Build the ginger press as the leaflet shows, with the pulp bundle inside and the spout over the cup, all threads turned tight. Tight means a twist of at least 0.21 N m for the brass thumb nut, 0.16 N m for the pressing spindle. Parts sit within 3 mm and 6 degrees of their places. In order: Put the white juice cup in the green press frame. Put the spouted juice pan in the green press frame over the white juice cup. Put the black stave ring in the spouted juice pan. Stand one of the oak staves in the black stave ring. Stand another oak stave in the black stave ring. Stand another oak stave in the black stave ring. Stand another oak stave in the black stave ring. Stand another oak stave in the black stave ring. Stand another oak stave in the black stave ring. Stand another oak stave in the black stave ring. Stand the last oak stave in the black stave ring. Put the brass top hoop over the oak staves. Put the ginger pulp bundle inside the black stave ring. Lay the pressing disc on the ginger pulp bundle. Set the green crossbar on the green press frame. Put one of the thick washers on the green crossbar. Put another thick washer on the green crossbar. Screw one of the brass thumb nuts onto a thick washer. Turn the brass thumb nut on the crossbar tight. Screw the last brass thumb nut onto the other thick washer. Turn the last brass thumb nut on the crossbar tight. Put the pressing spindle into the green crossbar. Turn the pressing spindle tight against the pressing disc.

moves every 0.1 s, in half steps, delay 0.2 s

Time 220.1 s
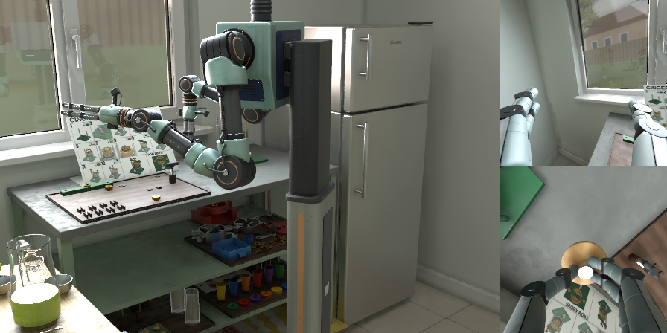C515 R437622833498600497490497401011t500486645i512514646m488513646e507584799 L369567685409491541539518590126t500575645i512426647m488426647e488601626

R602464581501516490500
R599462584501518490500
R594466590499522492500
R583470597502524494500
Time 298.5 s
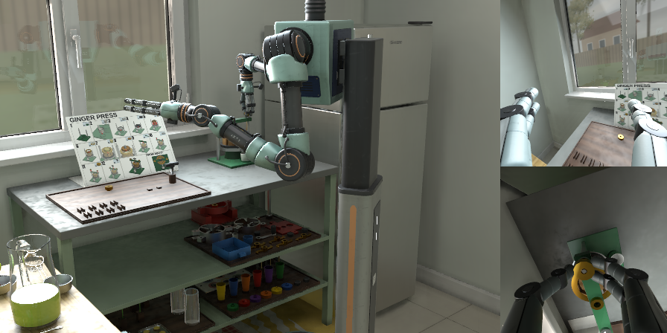C515 R493606901500600499540500409021t500480645i512518646m488517646e540553837 L412567703409492541539518590126t500575645i512426647m488426647e531601644

R504496495500620500500t500511496i500492497
R504498495500622500500t500513496i500490497m500490497
R504498495500622500500t500515494i500489496m500489496
R504498495500622500500
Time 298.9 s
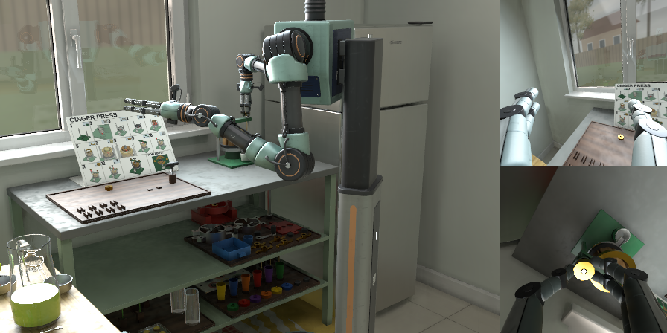C515 R494606901500600500466500406021t500480645i512518646m488517646e540554837 L412567703409492541539518590126t500575645i512426647m488426647e531601644

R505498494500620500500
R505496494500622500500
R504496493500622500500
R504498493500622500500
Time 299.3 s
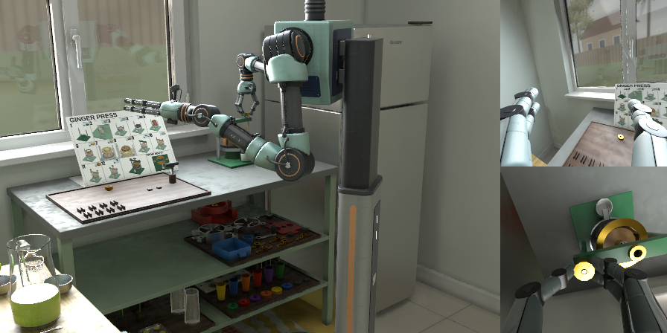C515 R494606901500600500407500464020t500480645i512518646m488517646e541554837 L412567703409492541539518590126t500575645i512426647m488426647e531601644

R504498493500622500500
R502496491500620500500
R502496491500618500500
R501498493498620499500
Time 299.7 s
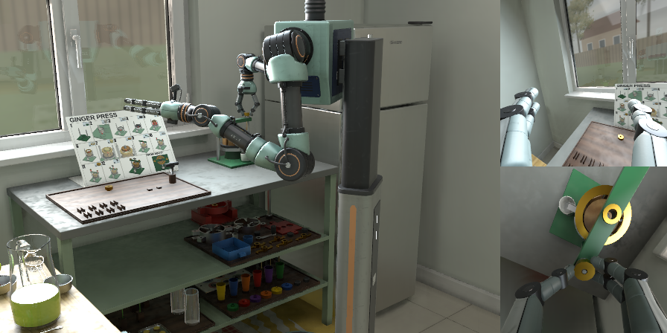C515 R494606901500600500412500548020t500480645i512518646m488517646e541555837 L412567703409492541539518590126t500575645i512426647m488426647e531601644

R501498493498620499500
R499496492500622500500
R498496493500620500500
R500496494500622500500
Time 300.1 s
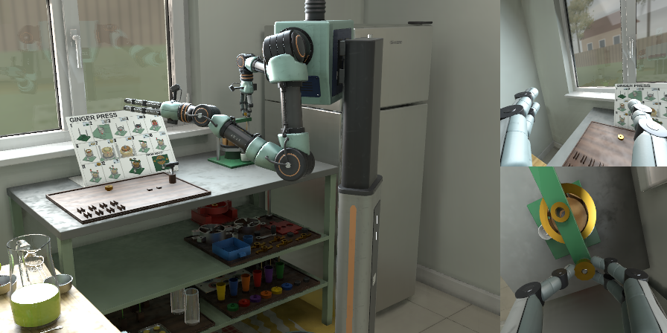C515 R494606901500600500467500595020t500481645i512518646m488518646e541555837 L412567703409492541539518590126t500575645i512426647m488426647e531601644

R500496494500622500500
R500498494500622500500
R498498496500624500500
R498496496500622500500
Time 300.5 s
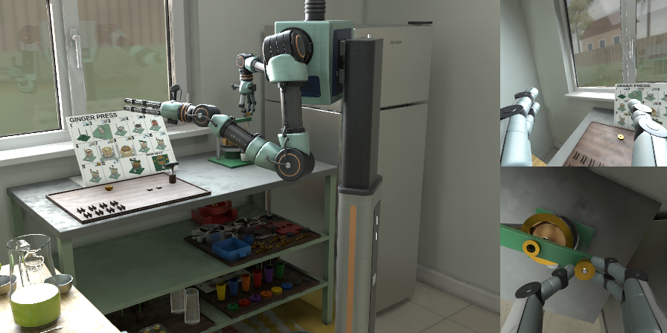C515 R494606901500600500548500588020t500481645i512518646m488518646e541555837 L412567703409492541539518590126t500575645i512426647m488426647e531601644

R500496497502620501500
R500498497502620501500
R500496497500622500500
R500496497500622500500
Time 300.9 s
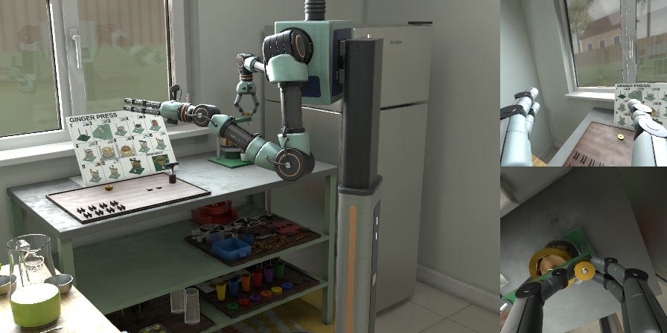C515 R493606901500600500600500510020t500481645i512518646m488518646e540554837 L412567703409492541539518590126t500575645i512426647m488426647e531601644

R501498498500600500500t500507498i500494498m500493498
R501496496502554501500t500501500i500499500m500499500
R501496496t500499500i500501500m500501500
R501498496500502500500t500498500i500503500m500503500
